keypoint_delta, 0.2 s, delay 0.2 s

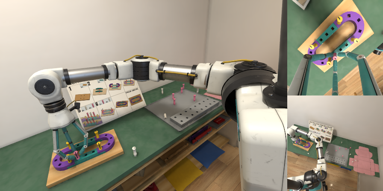R -316 401 369, -1 100 -3, 69 -2 -72, 21, tips 0 -17 199, 15 9 199, -14 8 199. Base. Camera 1271, -5 44 90, 99 11 0

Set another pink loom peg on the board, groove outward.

R555462538497501505507501499t500497500i503501500m497501500 B500500500
